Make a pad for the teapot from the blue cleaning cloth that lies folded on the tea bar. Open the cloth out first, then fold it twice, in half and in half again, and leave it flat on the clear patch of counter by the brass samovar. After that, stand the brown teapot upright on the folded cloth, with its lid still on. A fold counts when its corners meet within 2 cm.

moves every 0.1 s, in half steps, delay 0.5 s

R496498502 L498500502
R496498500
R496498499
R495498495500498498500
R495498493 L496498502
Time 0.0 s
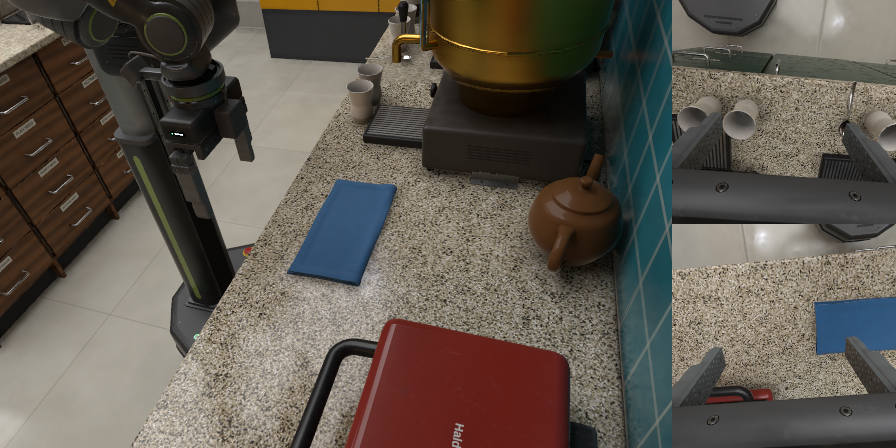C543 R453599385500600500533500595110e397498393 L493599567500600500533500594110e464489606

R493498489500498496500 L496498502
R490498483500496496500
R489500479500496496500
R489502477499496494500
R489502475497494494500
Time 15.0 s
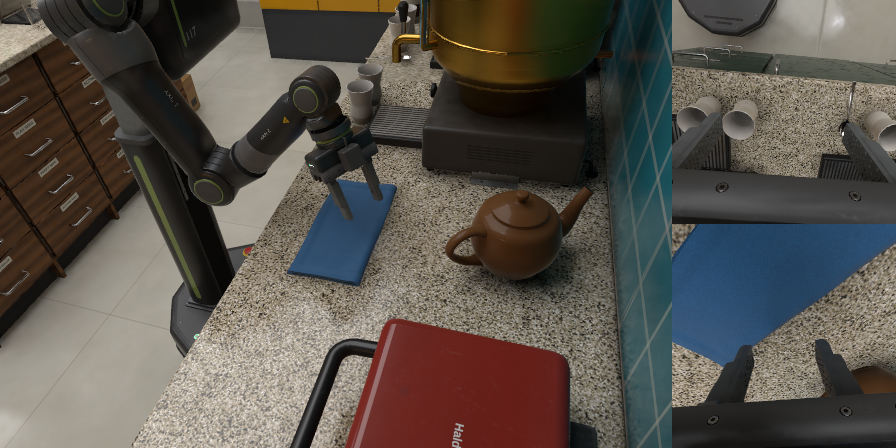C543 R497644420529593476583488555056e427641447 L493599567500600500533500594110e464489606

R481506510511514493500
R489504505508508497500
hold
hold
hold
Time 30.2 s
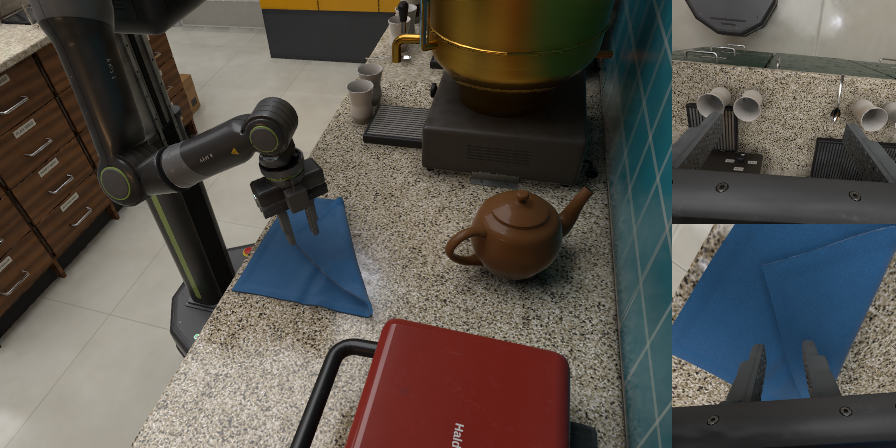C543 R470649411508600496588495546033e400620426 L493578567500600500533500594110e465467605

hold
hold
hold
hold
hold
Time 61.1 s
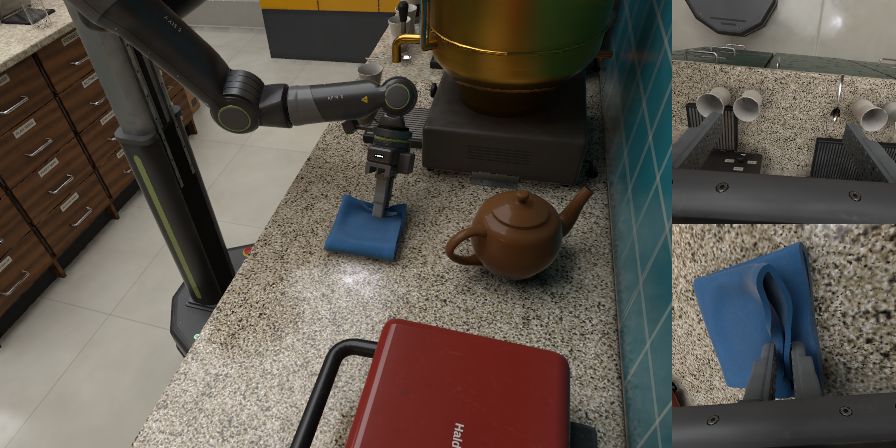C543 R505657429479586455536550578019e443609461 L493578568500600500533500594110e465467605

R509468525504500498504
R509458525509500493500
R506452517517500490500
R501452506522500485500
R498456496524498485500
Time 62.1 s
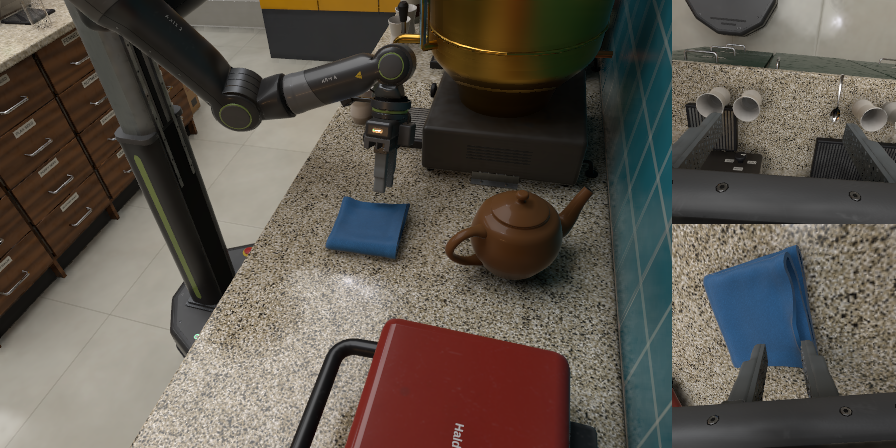C543 R507644434487594467540535584030e443609462 L493578568500600500533500594110e465467605

hold
R504494479503490496500
R513488460507480493500
R518482447509476491500
R521480443509472489503
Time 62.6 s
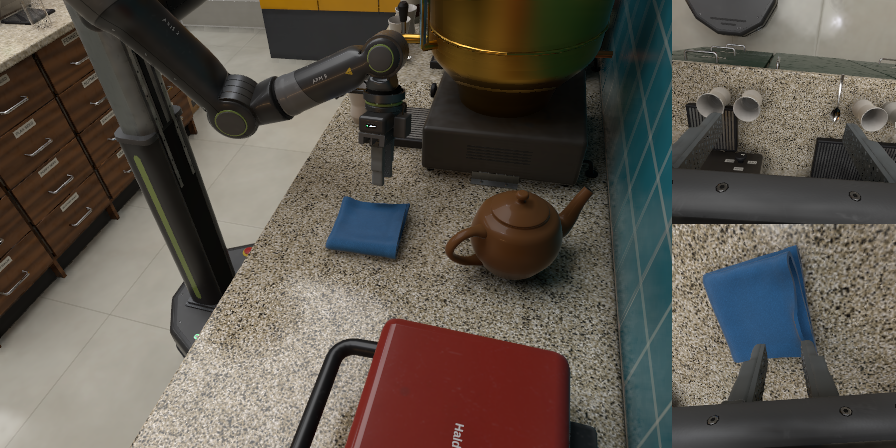C543 R507640433493597475541525587030e442610458 L493578568500600500533500594110e465467605

R523478443508470487500
R523478443510470487500
R521478443510470487500
R521478441508470487504
R521478441508470487500
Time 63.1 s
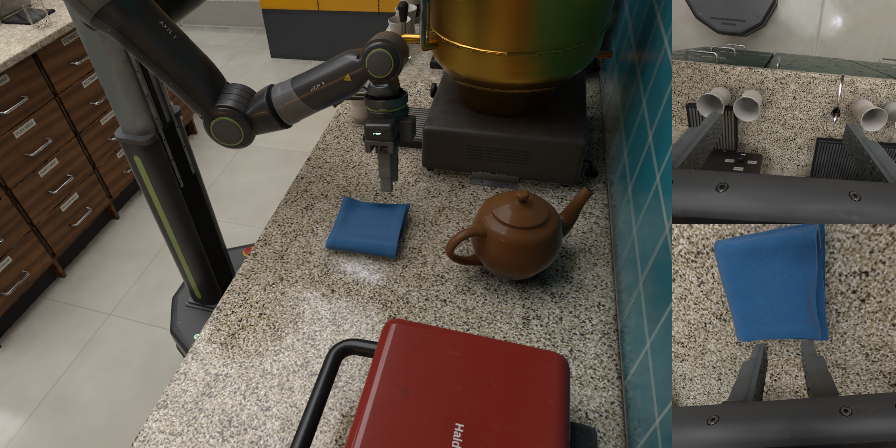C543 R510637425501598480529519594030e443610450 L493578567500600500533500594110e465467605

R521478443511470489500
R521476443511470489500
R521478445510470487500
R526486448508472487500
R529498456507478489500
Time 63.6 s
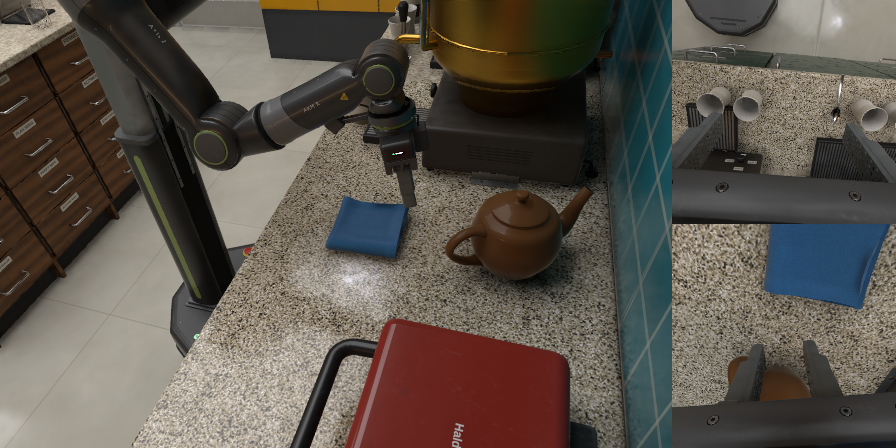C543 R517632409517598491502508600034e442607429 L493578567500600500533500594110e465467606

R535514474503488494500
R535526488
R522518497
R506504501500500500500
hold
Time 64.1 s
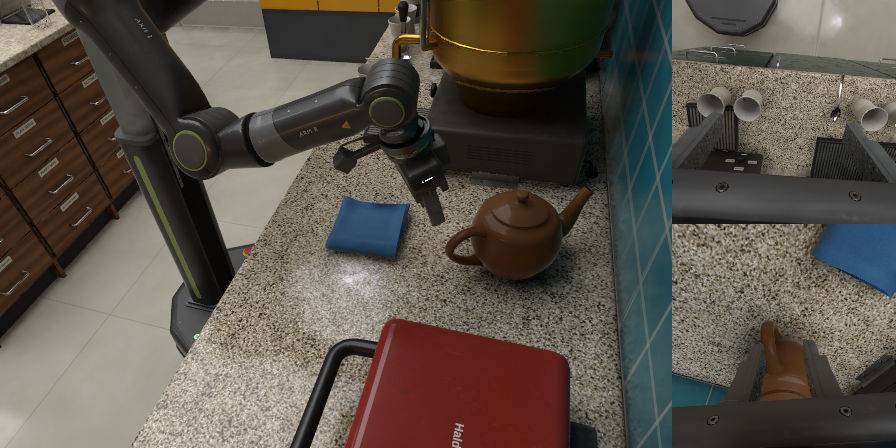C543 R525627394528596507475500597034e442598411 L493578567500600500533500594110e465467606

hold
hold
hold
R485510528497502504494
R473520560493504511484
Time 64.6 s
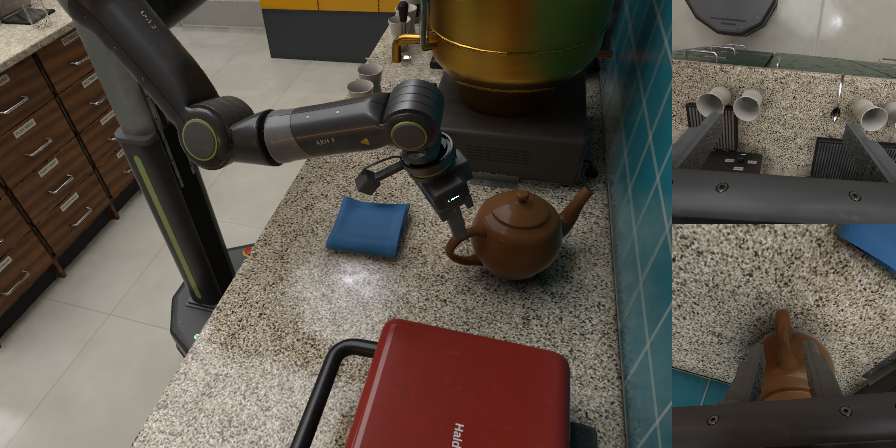C543 R531631391529595509472499596034e447593410 L493578567500600500533500594110e465467606

R466528581492504515500
R463530589492504517477
R461532593492506517500
R461534589492506519497
R464542581494506519500
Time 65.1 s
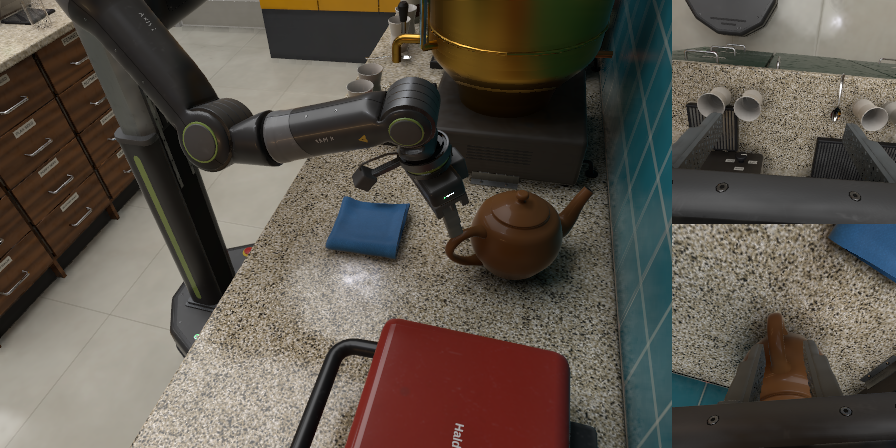C543 R529633395527596507473500596034e446595412 L493578567500600500533500594110e465467606

R469548572498506516495
R477550557502506516500
R483548538504504514500
R490540519
R495530507
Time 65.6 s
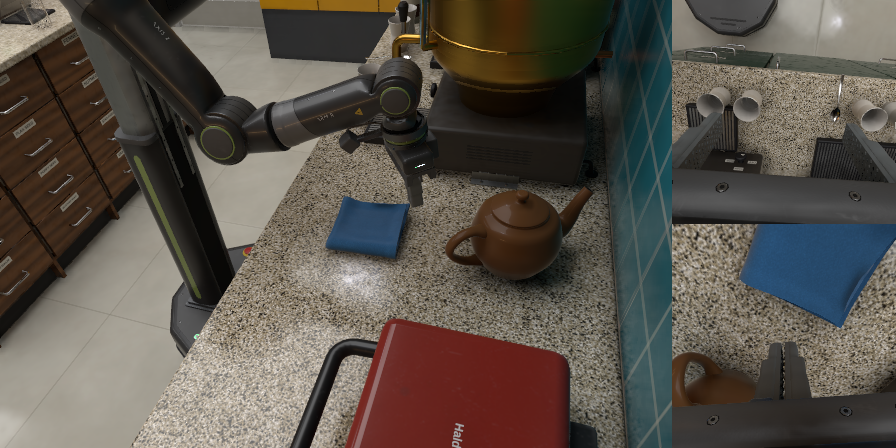C543 R519642419511599499477504597002e444606432 L493578568500600500533500594110e465467606

R498520500
R500516498
R502514498
R502508498
R500490498
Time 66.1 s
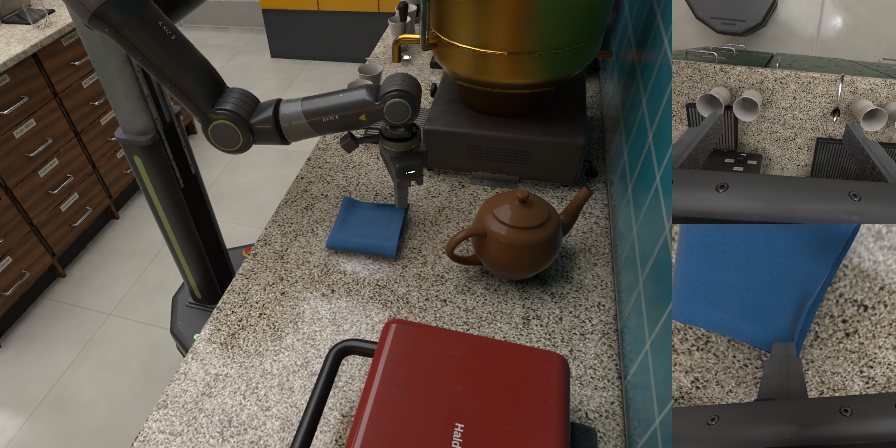C543 R515655431500600499481501598000e443609444 L493578567500600500533500594110e465467605

R500470498
R501454492
R500444484500500498514
R504438467497496490500
R510438446494492485523
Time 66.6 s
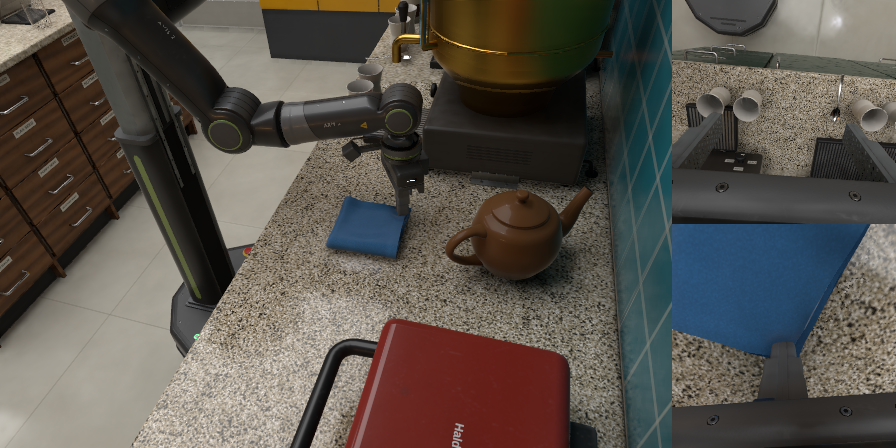C543 R516658431500600499481501598000e443609444 L493578568500600500533500594110e465467606

R516446432498492482500
R523454423502494482512
R530466418506494483500
R534474417510496485505
R532478419510496485500
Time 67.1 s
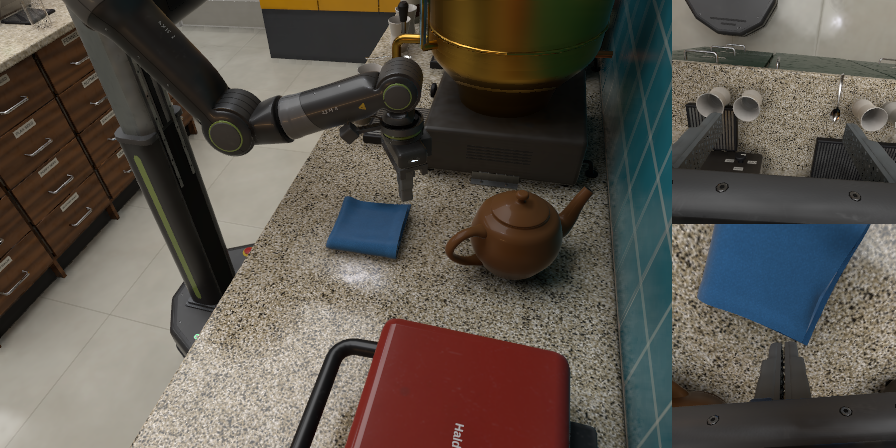C543 R517644426506600498479503598009e444608441 L493578568500600500533500594110e465467606

R529480424508496485503
R524482437508496487500
R518484451507498489500
R507490473
hold
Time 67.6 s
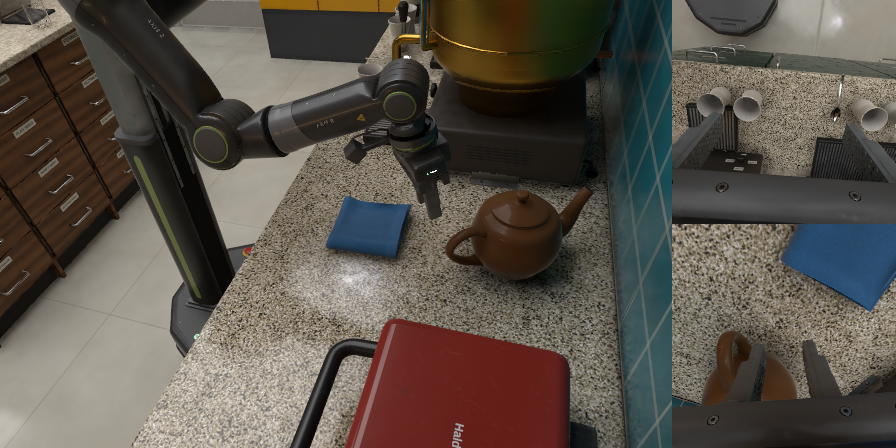C543 R525634404521598503474503597033e445601422 L493578567500600500533500594110e465467606

hold
hold
hold
R498500500
R502512502
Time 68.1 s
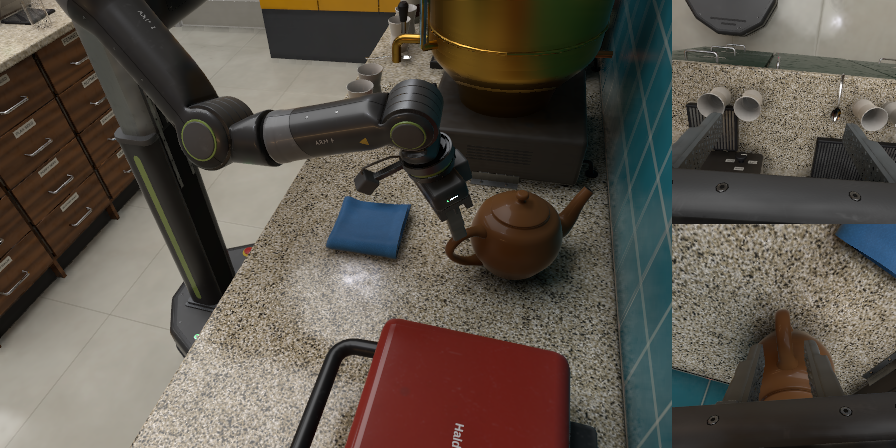C543 R531631391529595509472499596036e447593410 L493578567500600500533500594110e465467606

R511532505
R517546508500498500500
R519550510500498498500
R519546508
R515540504
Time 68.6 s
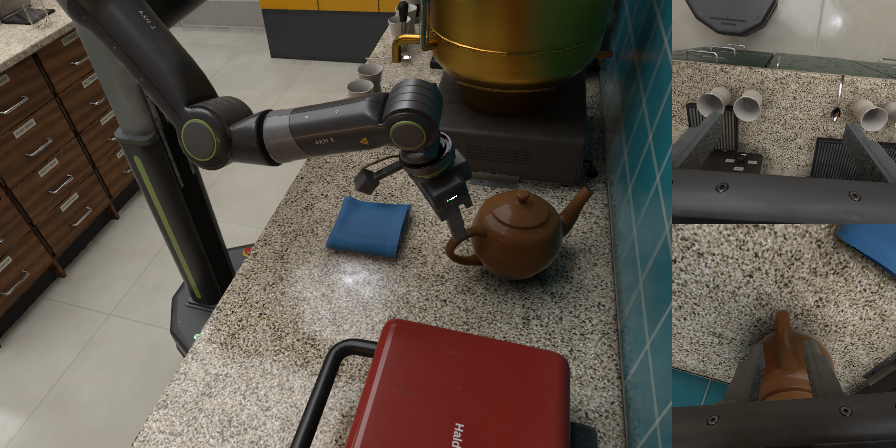C543 R531631391529595509472500596036e446593410 L493578567500600500533500594110e465467606

R513528504
R511520505
R511514505
R511512505
R509508505
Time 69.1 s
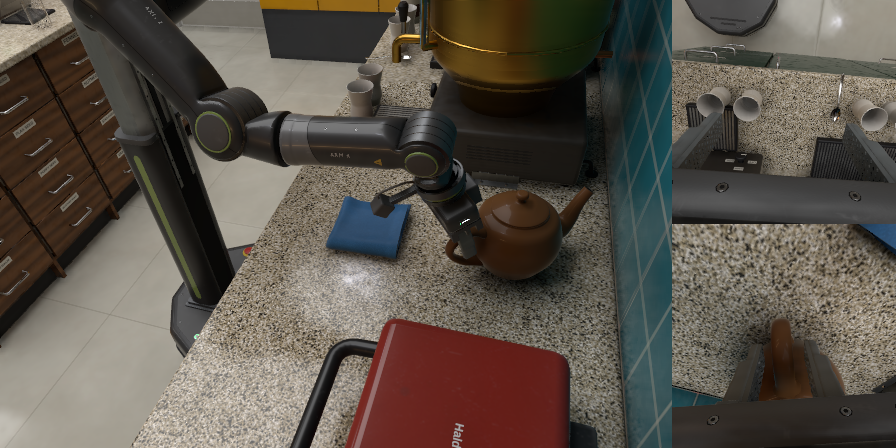C543 R536644393530595509471500596036e451592414 L493578567500600500533500594110e465467606

hold
hold
R496498500500500500464
hold
hold
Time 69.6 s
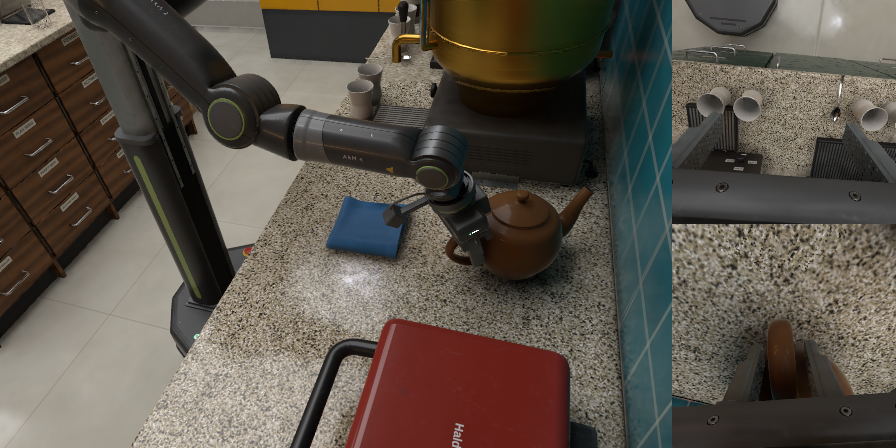C543 R540650394530595509471500596036e456588416 L493578567500600500533500594110e465467606

hold
R498496502
hold
hold
hold
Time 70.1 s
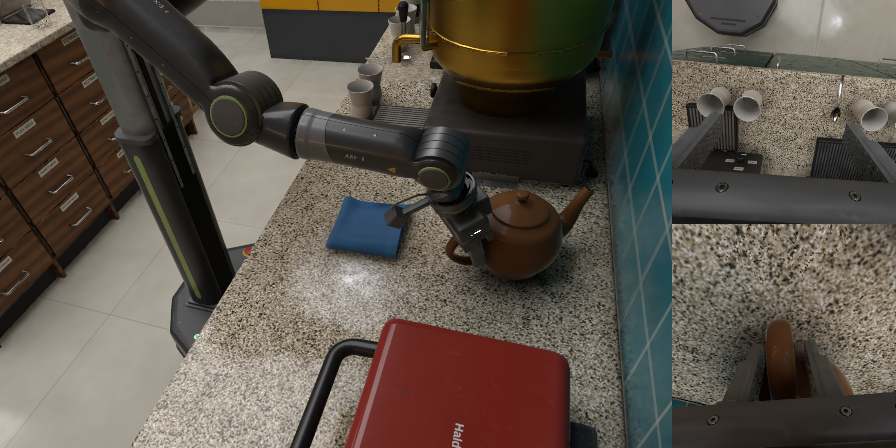C543 R540650394529595509471500596035e456588416 L493578567500600500533500594110e465467606

R500488502
R500478502
R500470502500500496500
R502466504501500492500
R498474502
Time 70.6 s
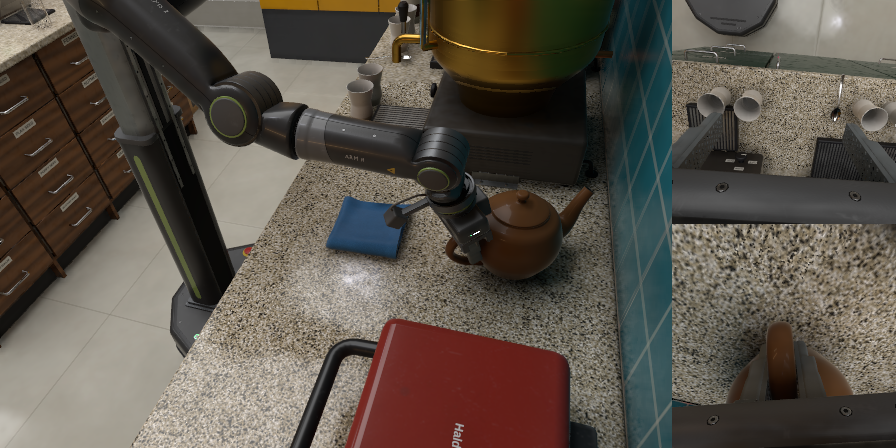C543 R540650394529595509471500596017e456588417 L493578567500600500533500594110e465467606

R496478500
hold
R500488502503498492500
hold
R498492500501500492500
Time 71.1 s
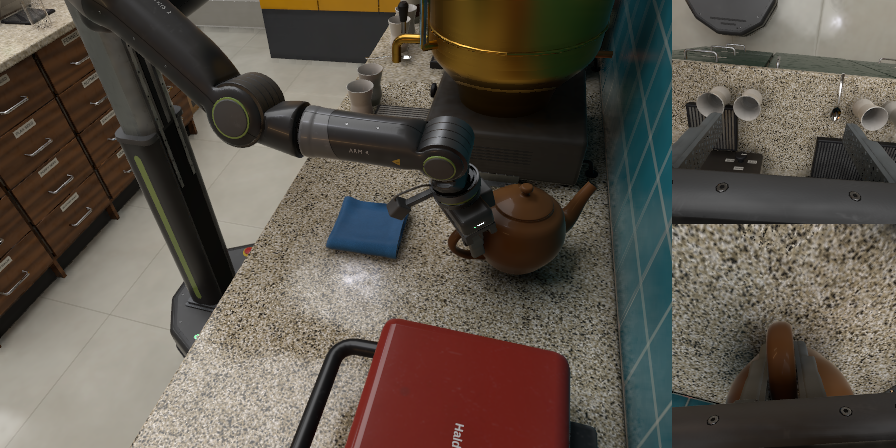C543 R541647394528596508471500596017e456588417 L493578567500600500533500594110e465467606

hold
R496490502503500492500
R496490502503500492500
hold
hold
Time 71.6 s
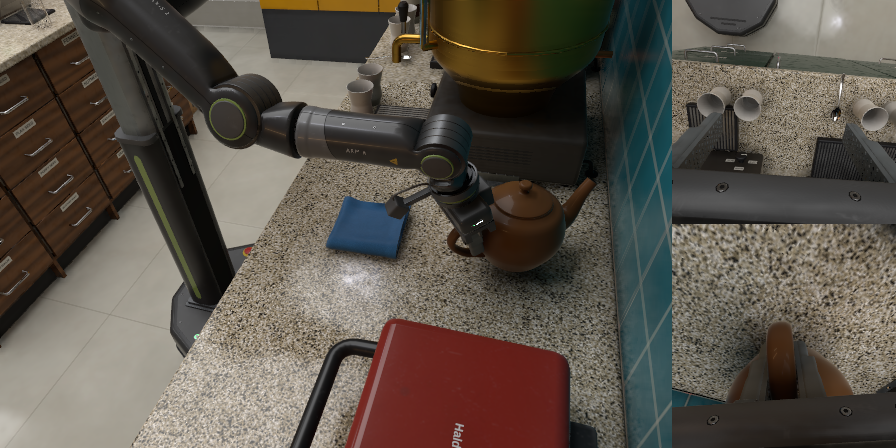C543 R540646394528595509471500596017e456588416 L493578567500600500533500594110e465467606

hold
hold
R500488504
hold
R499488504
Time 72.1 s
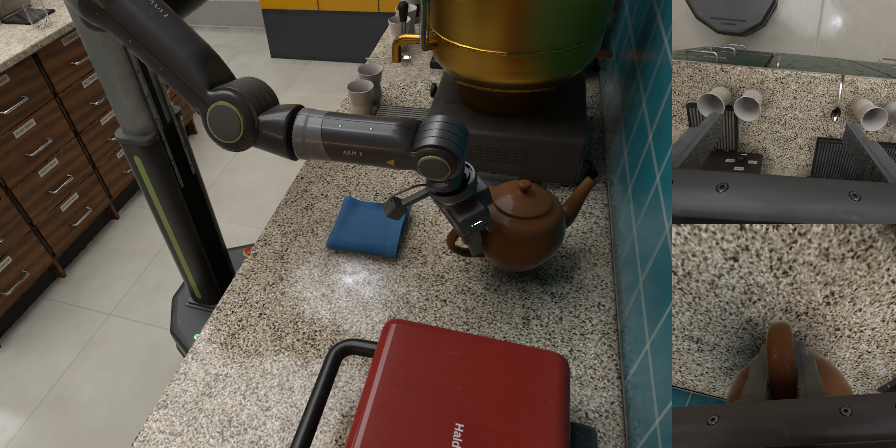C543 R540646394530595509471500596017e455589416 L493578567500600500533500594110e465467606

hold
hold
hold
R490478503
R483464506
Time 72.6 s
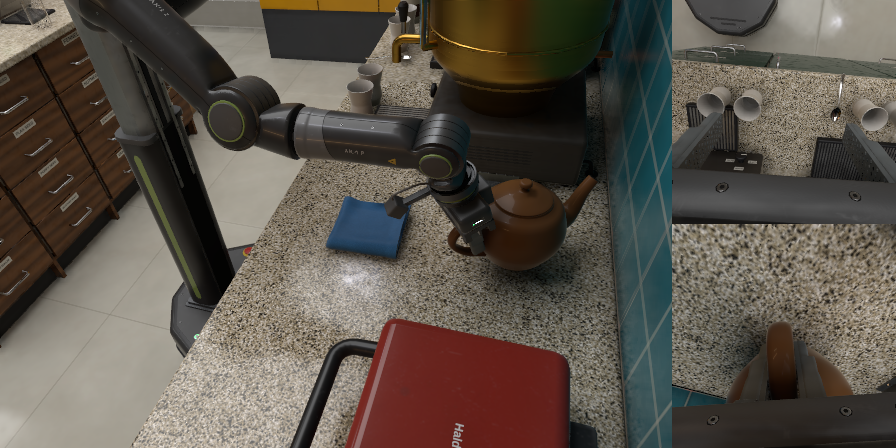C543 R541646394530595509471500596017e455589416 L493578567500600500533500594110e465467606

R471454512
R458454517
R442468521
R431482527501498494500
R425492529
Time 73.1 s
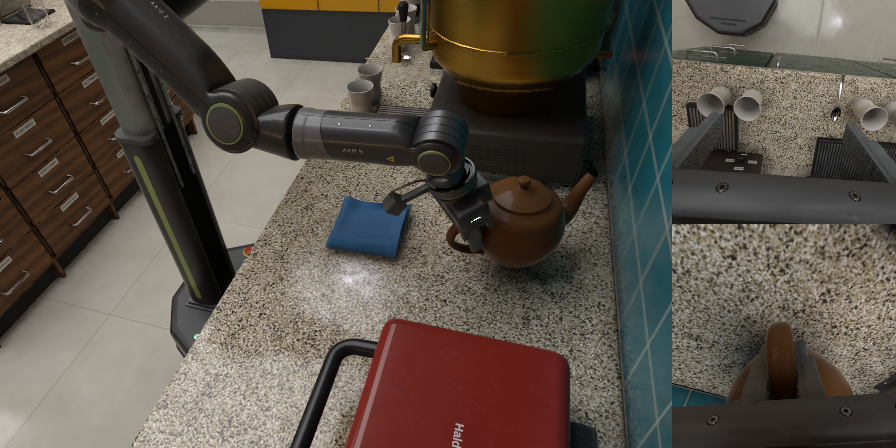C543 R540644395530595509471500596017e454590416 L493578567500600500533500594110e465467606

R425494529503498494500
R425496527503498496500
R427496527501498496500
R427494529501498496500
R425494531501496496500
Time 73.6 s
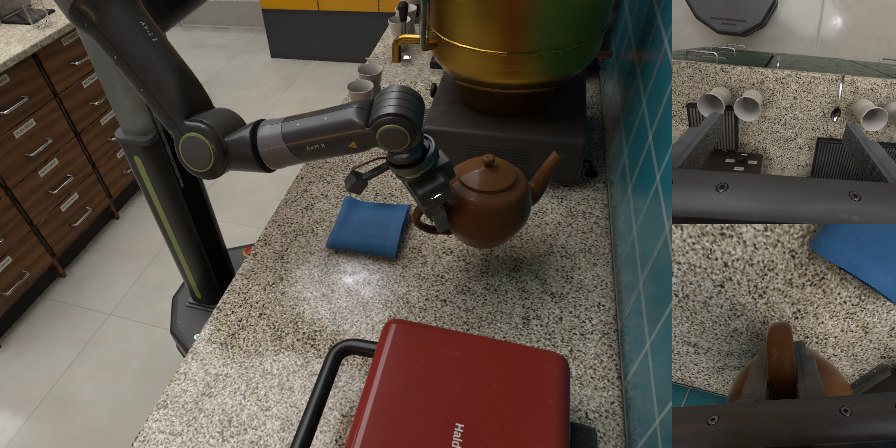C543 R526637400531595509470501595017e442600415 L493578567500600500533500594110e465467606

R425494529
R427496529
R429496527503498494500
R433496526
R444502521501498496500
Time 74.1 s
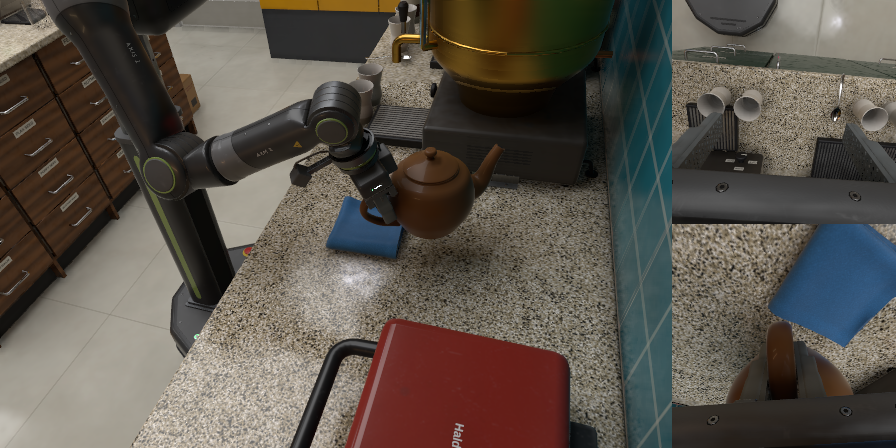C543 R505637407530595510468500595017e424611417 L493578567500600500533500594110e465467606

R460510517
R479520511
R493524505
R498520502
R498512502
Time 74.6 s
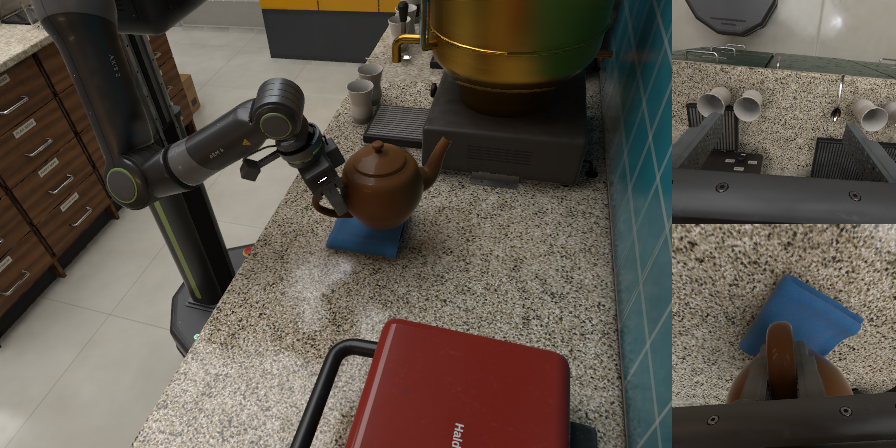C543 R487637415530595511466500594017e406617420 L493578567500600500533500594110e465467606

R498508502
R498506502
R498502502
hold
hold
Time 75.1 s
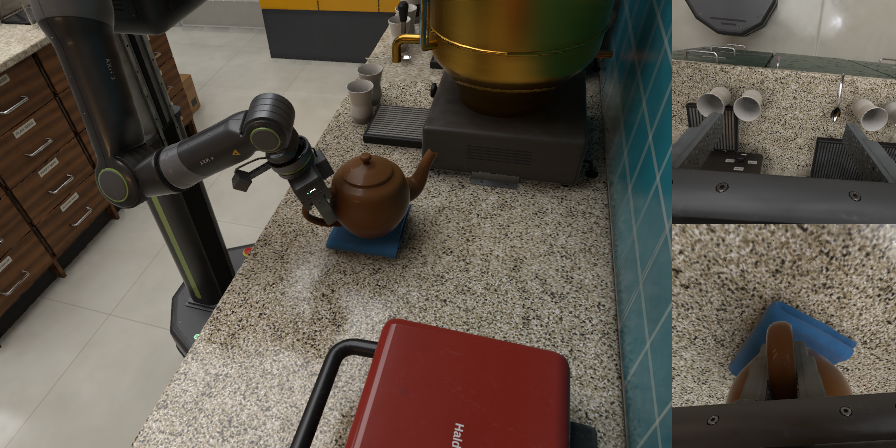C543 R483644416530595510466500594017e400619424 L493578567500600500533500594110e465467605

hold
R498500500500500502523
hold
hold
hold
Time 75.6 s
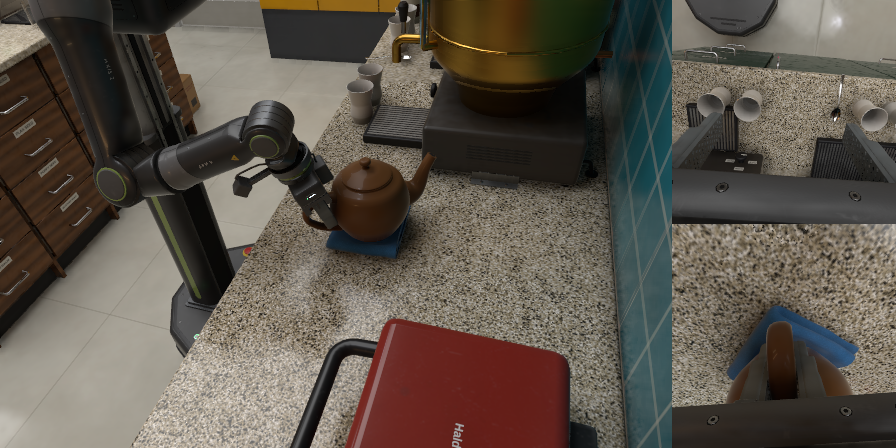C543 R483647416531595511466501594017e399620426 L493578567500600500533500594110e465467605

hold
hold
R490494497
R479482493
R470462490501500496500
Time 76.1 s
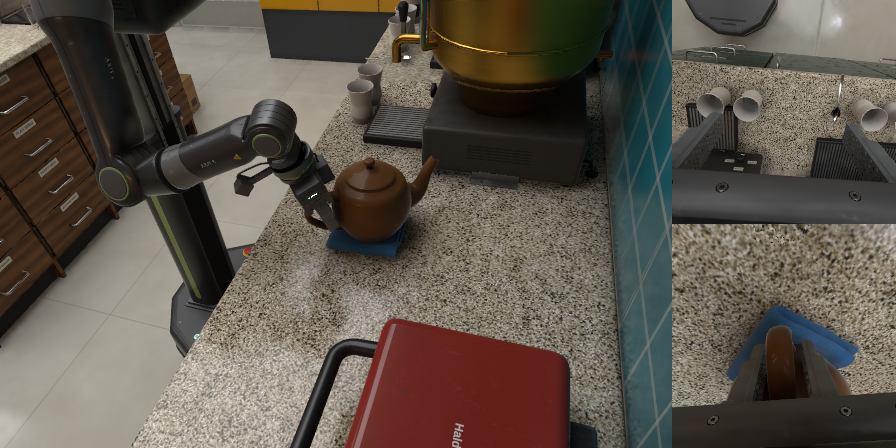C543 R483647416530595510466500594038e400620426 L493578567500600500533500594110e465467605

R469440490503500490500
R468426488504498487500
R466420482506498485500
R460428473508496485500
R455442459507492489500
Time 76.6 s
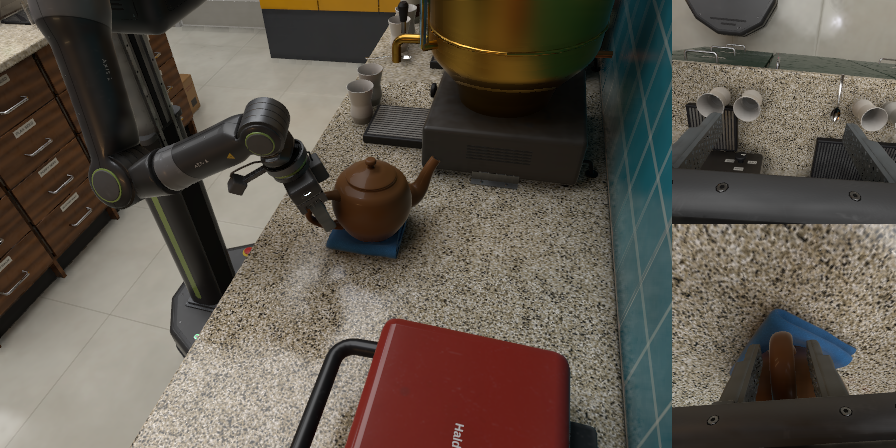C543 R480644415530595511466500594040e397619424 L493579567500600500533500594110e465467605

R454458455503492494500
R461470460503492494500
R474480473
hold
hold
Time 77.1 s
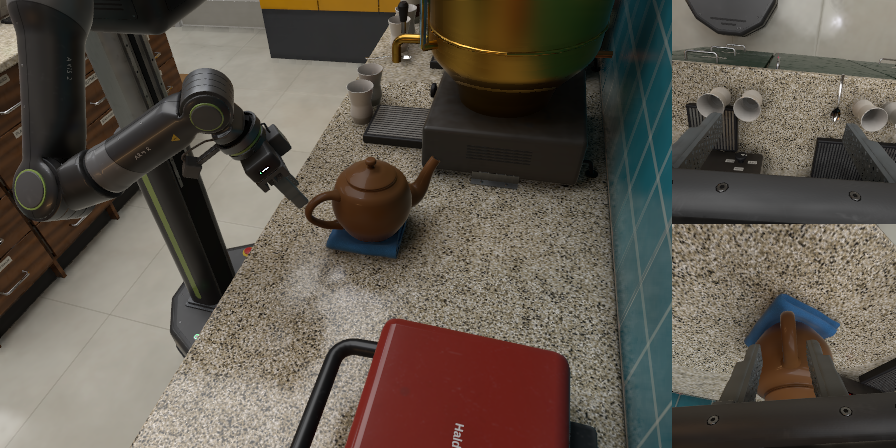C543 R471625410541590516464500593040e383606402 L493578567500600500533500594110e465467605

hold
hold
hold
R496498500
R494500499
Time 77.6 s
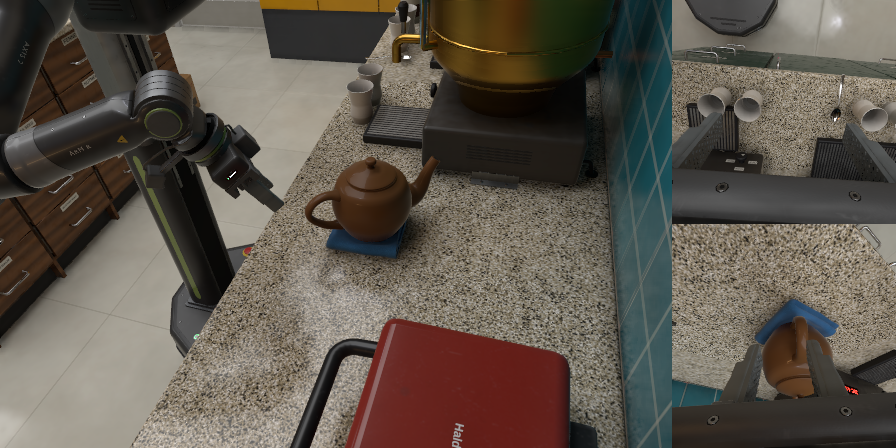C543 R464619402543588520460500591040e368585385 L492578567500600500533500594110e465467605

hold
hold
R498498502
hold
hold
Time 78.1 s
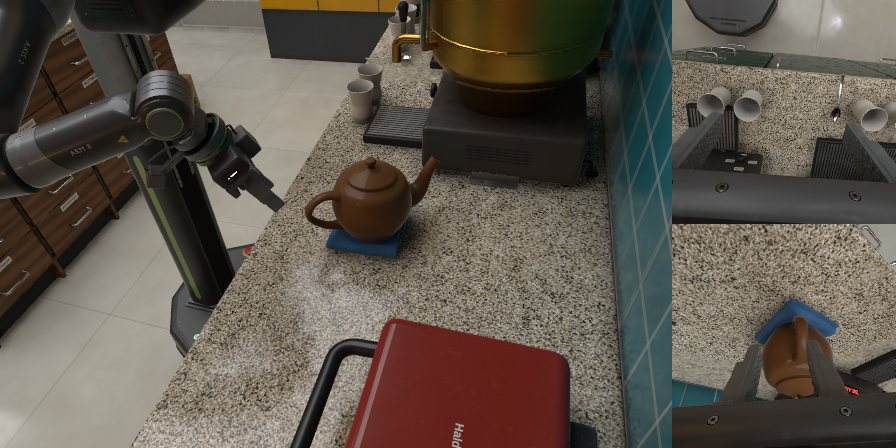C543 R464619402543588520460500591040e368585385 L493578567500600500533500594110e465467605

hold
hold
hold
hold
hold
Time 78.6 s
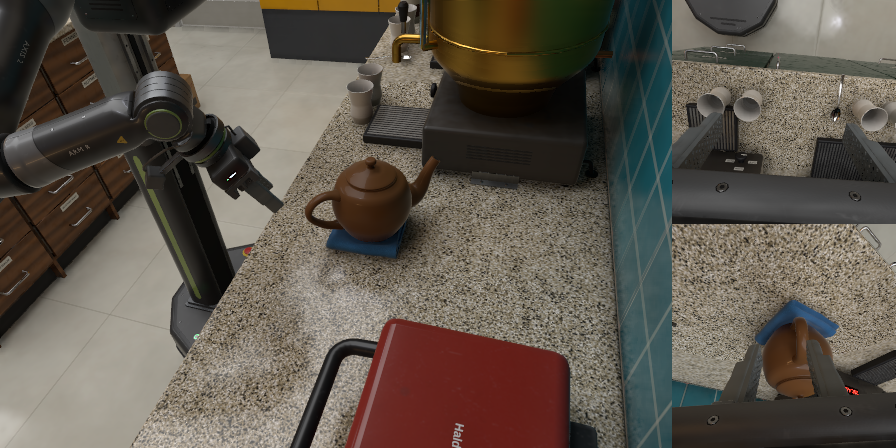C543 R463619402543588520460500591040e368584385 L493578567500600500533500594110e465467605

hold
hold
hold
